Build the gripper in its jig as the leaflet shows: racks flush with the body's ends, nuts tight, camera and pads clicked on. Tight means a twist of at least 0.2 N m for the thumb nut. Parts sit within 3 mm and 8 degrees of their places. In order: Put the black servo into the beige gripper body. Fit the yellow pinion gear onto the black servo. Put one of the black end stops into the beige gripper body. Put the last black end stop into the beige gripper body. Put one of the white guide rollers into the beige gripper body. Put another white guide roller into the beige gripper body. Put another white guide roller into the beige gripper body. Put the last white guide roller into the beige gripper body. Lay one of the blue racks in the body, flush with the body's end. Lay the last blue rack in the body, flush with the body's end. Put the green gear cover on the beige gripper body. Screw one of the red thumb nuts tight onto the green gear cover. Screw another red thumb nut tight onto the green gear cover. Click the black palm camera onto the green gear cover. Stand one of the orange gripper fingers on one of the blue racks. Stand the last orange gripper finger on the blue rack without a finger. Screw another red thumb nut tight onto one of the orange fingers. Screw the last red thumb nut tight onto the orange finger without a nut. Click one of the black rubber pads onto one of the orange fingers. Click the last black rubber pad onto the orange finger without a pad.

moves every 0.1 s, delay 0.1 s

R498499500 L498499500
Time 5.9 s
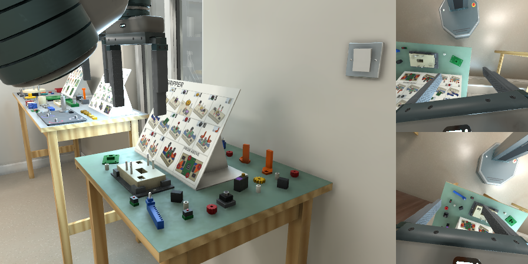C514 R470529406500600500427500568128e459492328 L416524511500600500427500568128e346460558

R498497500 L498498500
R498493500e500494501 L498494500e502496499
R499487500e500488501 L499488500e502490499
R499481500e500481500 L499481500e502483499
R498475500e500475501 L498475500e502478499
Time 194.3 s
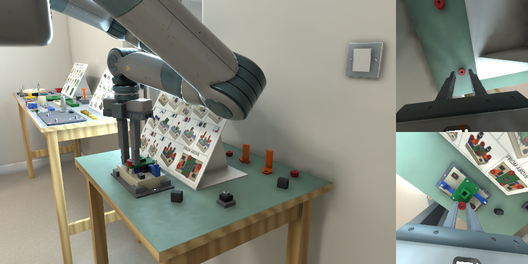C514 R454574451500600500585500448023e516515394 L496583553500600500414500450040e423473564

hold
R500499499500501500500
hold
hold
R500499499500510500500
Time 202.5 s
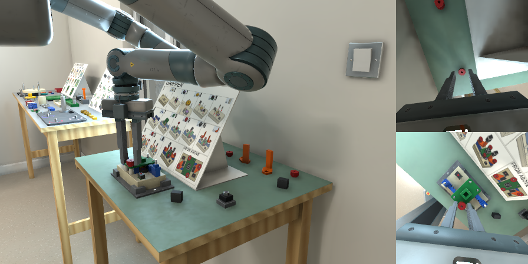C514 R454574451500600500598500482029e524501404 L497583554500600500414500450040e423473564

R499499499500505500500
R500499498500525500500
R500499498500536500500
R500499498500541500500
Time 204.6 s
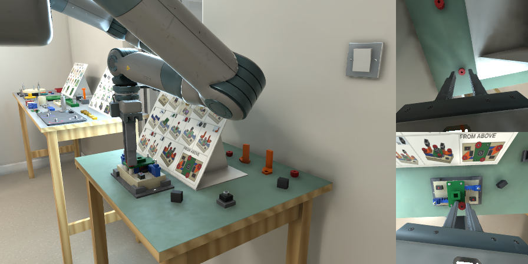C514 R454574451500600499540500409023e515515394 L496583554500600500414500450040e423473564

R500499499500462500506
R500499499501447500500e519470519
R499499500500441500500
R499499499500440500500
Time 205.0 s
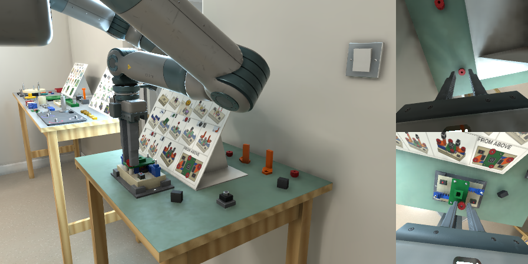C514 R454574451500600500574500433029e520508399 L497583553500600500414500450040e423473564

R499499499500443501500
R499499499500459501500
R499499499500480501483
R499499499500507500500e500500498
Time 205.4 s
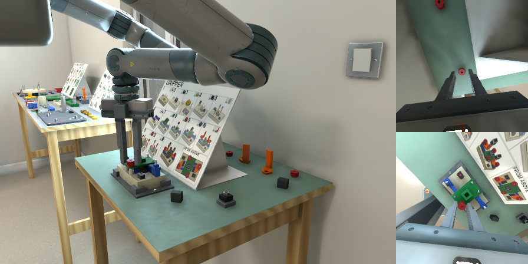C514 R454574451500600500599500485029e524500405 L496583554500600500414500450040e423473564

R500500498500524500500
R500500498500525500500
hold
hold
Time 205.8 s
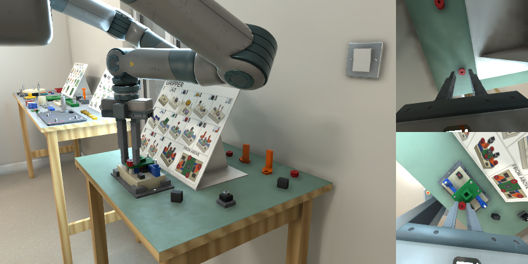C514 R454574451500600500594500467023e522503402 L496583554500600500414500450040e423473564

hold
hold
R500499499500501500510 L500501499500501500500
L500504499
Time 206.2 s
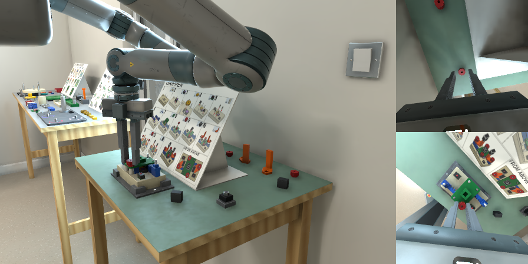C514 R454574451500600500593500464024e522503402 L496583554500600500414500450040e423473564

R500499499500501500500 L500509499500502500500
L499512499500502499500
R499497499 L499512499
R499494499 L499509499
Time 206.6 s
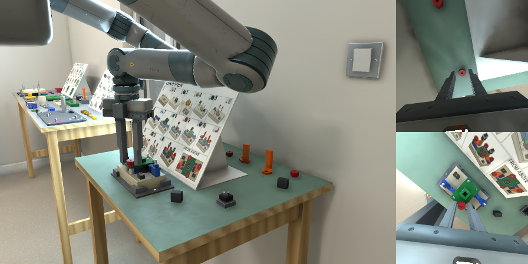C514 R454574451500600500593500463033e522503402 L497586553500600500413500451040e423476563

R501488499500499500500 L499505499501501500500
R504484497500498500507 L499502499501500500477
R514481493500493500500
R525481488500488500500 L500499499500500500500
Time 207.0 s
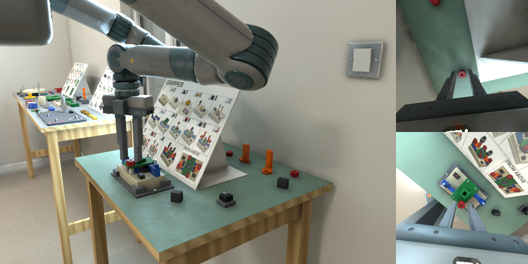C514 R455570451500600500594500465040e524501402 L497589553500600500412500452023e424477562

R539483482500482500500e529461469
R549486477500477500500e531455457
R556492475500474500500e529453448 L499496499
R558498474500473500500e523456444 L499492499
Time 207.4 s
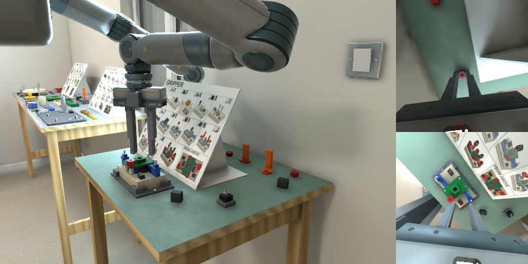C514 R468565445500600500599500485040e534487389 L497589554500600500412500452023e424477562

R558505474500473500500e517462443 L499485499
R557511473500473500500e512466445 L499479499
R557515474500473500500 L498473498500499500500
R558517475500473500500 L498470498
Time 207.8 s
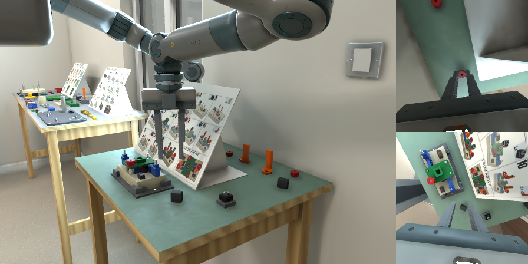C514 R487567437500600500599500516040e538476371 L497584553500600500412500452023e423473564

R558518475500473500500 L498467498
R556518475500473500500 L498467498500499500500
R551517477500476499500 L499466498500498500500
R543516480500479499500e499487480 L498467497
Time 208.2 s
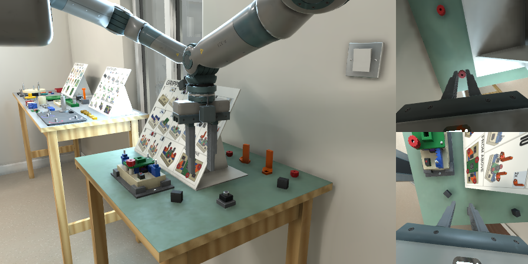C514 R507573429499600500589501546040e538469357 L496574553500600500413501451023e421467567

R531513486500485499500 L499466497
R519511492500491500500 L498467498500498501500
R508508496 L498467498
R502505498 L497466497499498500500
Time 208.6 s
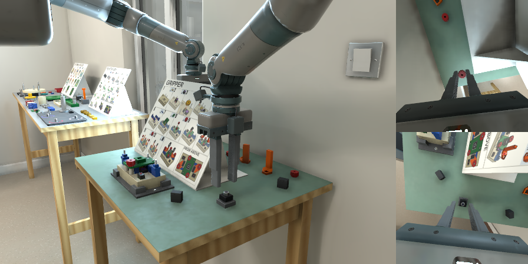C514 R517578424500600500580500560040e538467354 L496563552500600500414500449023e419460569

L497462496500497500500
L495457493500495500500
L494449488500491500500e498470504
L492442483499487500500
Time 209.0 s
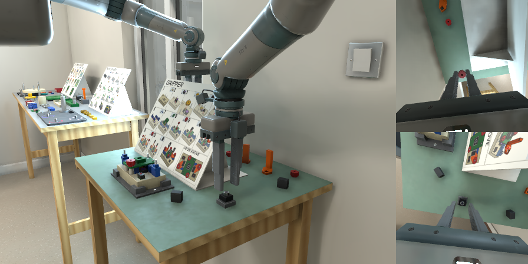C514 R517579424499600500580501560040e538468354 L496550551500600501416501446023e417452571

R499499500 L491436480499485500500
L490435477499483501500
L488438473500480501500
L486445468500476501500
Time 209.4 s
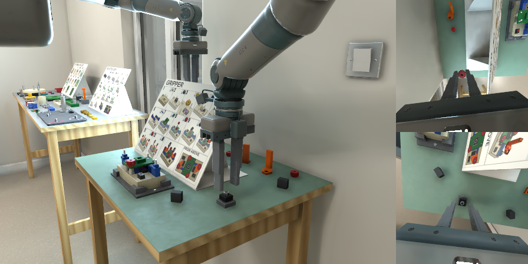C514 R517579424500600500580500560040e538468354 L493530544501600500427501432023e414440573

L483459459500469501500
L479474451500462501500e506479495
L477488444499457501500
L475498441499455500500
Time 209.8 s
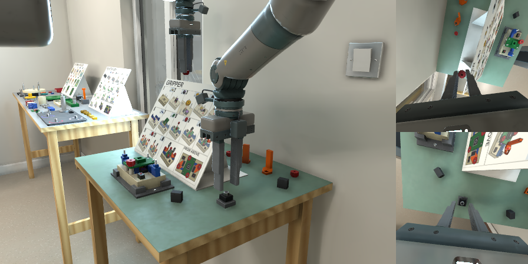C514 R517579424500600500580500560040e538468354 L488517530500600501456501410023e415432571

L475510442499456500500
L476522444500457500500
L478534447499459500500
L479542450499461500500
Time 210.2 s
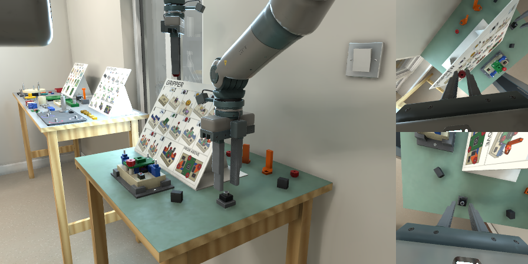C514 R517579424500600500580500560040e538468354 L480521511500600501505501400023e422434568

L480546452499463500500e529532483
Re500502500 L480548452500463500500e530535482
L479548452500463500500e530540479
L479548452500463500500e528545478
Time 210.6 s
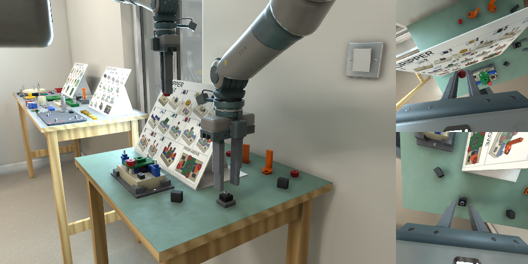C514 R517579424500600500580500560040e538468353 L474536495500600501547501412023e432445562

L479549452499464500500e525550476
L480548453499464499500
L481547455500465499500
L482544458500467499500
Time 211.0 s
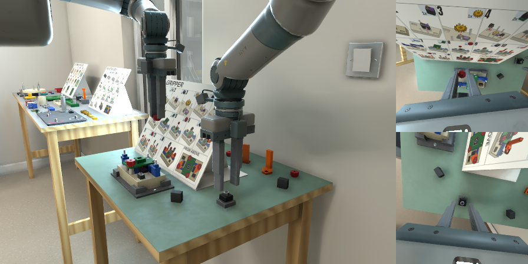C514 R517579424500600500580500560040e538468354 L468552479499600500579501438023e440463554

L485537466500473500500
L489530475500480500500
L493522485
L495516493500495499500e500513494
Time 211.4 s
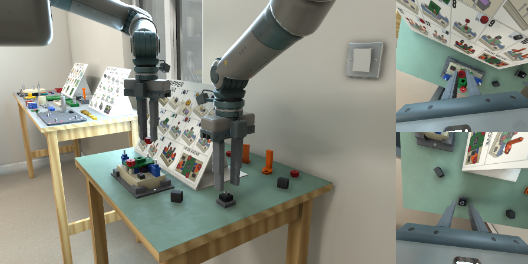C514 R517579424500600500580500560040e538468354 L463565468499600500593501464023e442477547

L497510498
L498505500
L499502500
hold
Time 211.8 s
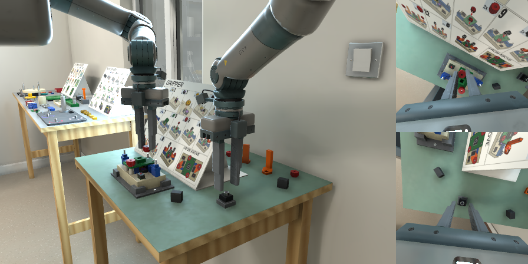C514 R517579424500600500580500560040e538468354 L463569467500600500594500467023e442479546

hold
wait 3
R498498502 L498499502
hold
hold
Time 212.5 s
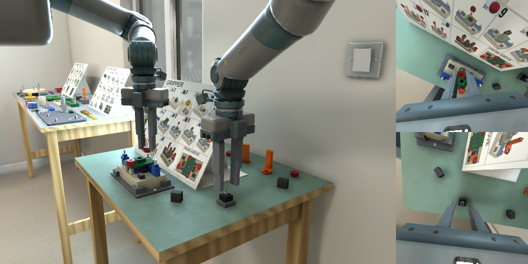C514 R517579424500600500580500560040e538468354 L463569467500600500594500466023e442479546

hold
hold
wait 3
L499501500
L499502501
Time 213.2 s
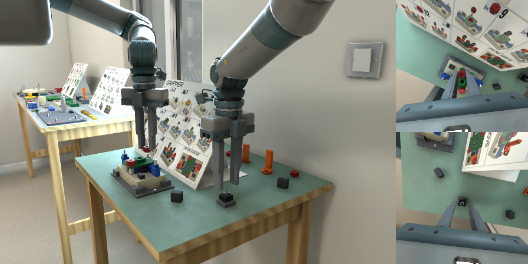C514 R517579424500600500580500560040e538468354 L463569468500600500594500466023e442479546

L499504501
L499505501
L499506500
L499506500
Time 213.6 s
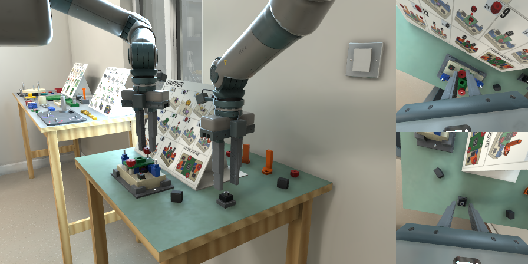C514 R517579424500600500580500560040e538468354 L463570468500600500594500466023e441480546

L498506500
L498505500
L498504500
hold
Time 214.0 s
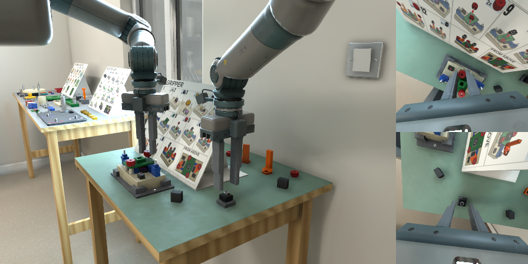C514 R517579424500600500580500560040e538468354 L463572468500600500594500466023e441481546

L499501500
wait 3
L499501500499510500506
L499501500499523500500e507488499
L499501500500541500500
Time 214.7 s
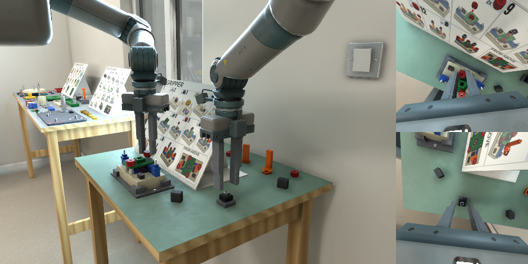C514 R517579424500600500580500560040e538468354 L463572468500600500592500462023e442480546

L499501500500555500500e517473494
L499501500500563500500
L498501500500567500500e520466490
L498501501500568500500
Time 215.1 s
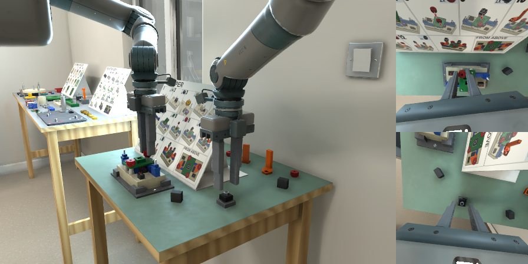C514 R517579424500600500580500560040e538468354 L463572468499600500554500416023e447471544

L498501501500569500500e520466486
L498501501500568500500
L498501501500568500500e520467481
L498501501500568500500
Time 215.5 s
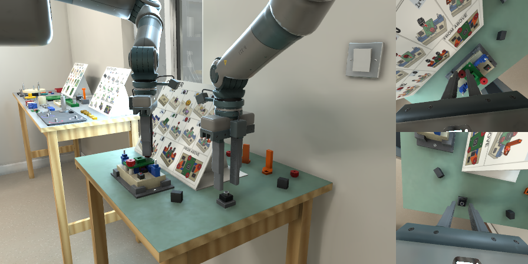C514 R517579424500600500580500560040e538468354 L463573468499600500479500402023e454460539

L499501501500569499500e520465477
L499501501500568499500
L499501501501568499500e520466471
L499501502501568500500
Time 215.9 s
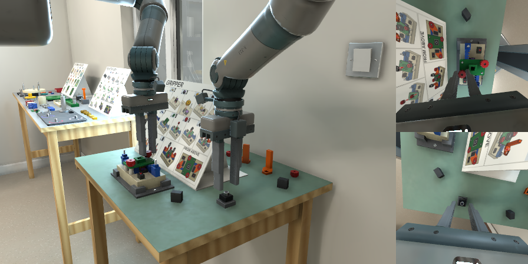C514 R517579424500600500580500560040e538468354 L463573467500600499416500445023e460449531

L499500502501568500500e519466464
L499500502501567500500
L499500502501566499500e511481475
L499500502501566500500e505491489
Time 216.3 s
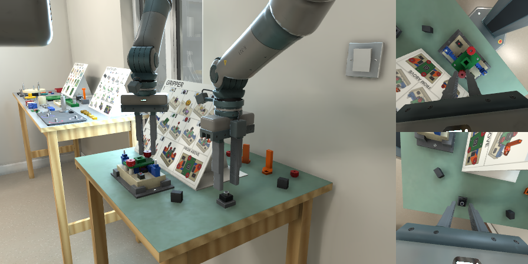C514 R517579424500600500580500560040e538468354 L463573467500600500402500520023e465439521

L499500502500565500500e501499497
L499500501500565500500e500501500
L499500501500565499500e501498498
L499500501500565499500e502496495
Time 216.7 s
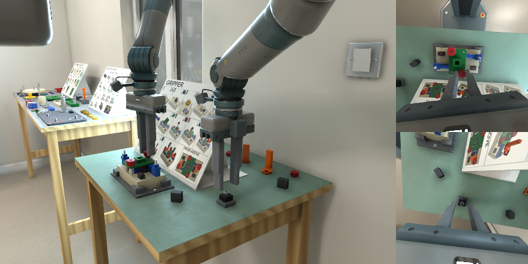C514 R517579424500600500580500560040e538468354 L463573468500600500442500581023e466439520

L500500501500565499500e502496495
L500500500500564500500e500502499
L500500500500564500500e500501500
L500500500500564499500e500501500
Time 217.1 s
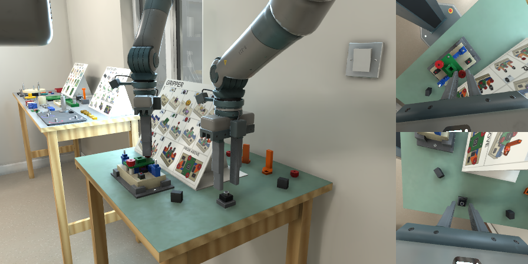C514 R517579424500600500580500560040e538468354 L463573468500600500513500599023e466438519

L499500500500565499500e500502500
L499500500500560499500e497506508
L499500500500551499500e495511512
L499500500500537500500e494512514
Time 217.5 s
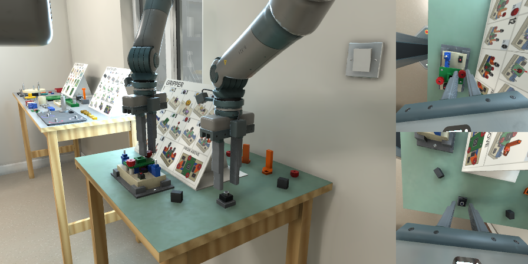C514 R517579424500600500580500560040e538468354 L463573468500600500575500566023e465439521

L499500500500522500500
L499500500500510500510
L499499500500503499506e497505507
L499499499500495499500e493512516
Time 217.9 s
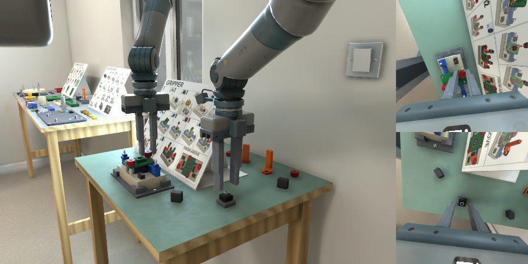C514 R517579424500600500580500560040e538468354 L463573468499600500589500545033e464441523

L498498499499484499500e484527530
L498499500499469500500e473548543
L498499501500452500500e469555544
L498500502500440500500
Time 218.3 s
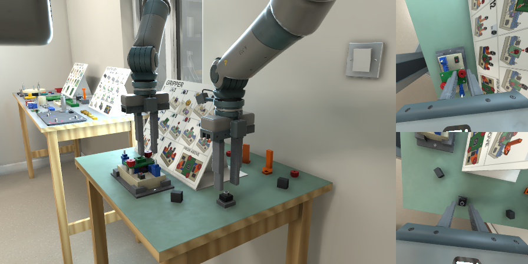C514 R517579424499600500580500560040e538468354 L463572467500600499578500563029e457453535

L499500501500433500500
L499500500500431500500
L499500500500430500500
L498500501501430500500
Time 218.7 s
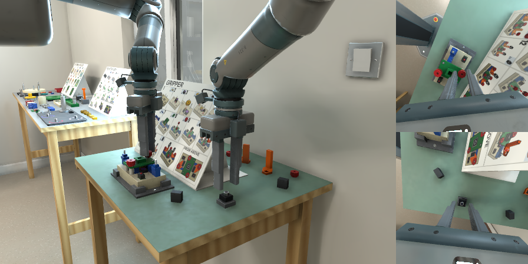C514 R517579424500600500580500560040e538468354 L463573468500600500513500599029e449467542

L498500501500430499500
L498499500500430499500
L498499500500430499500e480532507
L499499500500430500500
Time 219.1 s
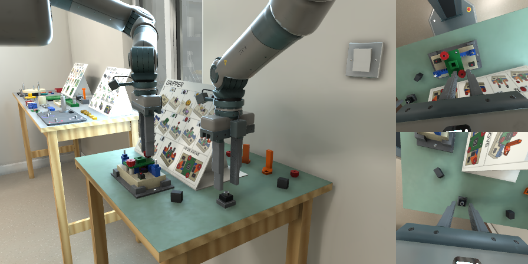C514 R517579424500600500580500560040e538468354 L463573468500600500437500578029e442479546

L499500500500430500500
L499500500500430500500
L498500500500430500500
L498500501501431499500
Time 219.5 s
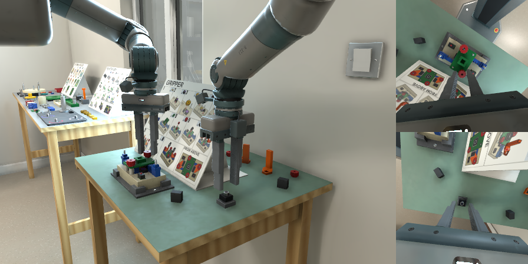C514 R517579424500600500580500560040e538468354 L463573468499600500400499509029e435490546

L498500500501433499500e483528497
L499500500501434500500e486523497
L499499500500433500500
L499499500500432500500
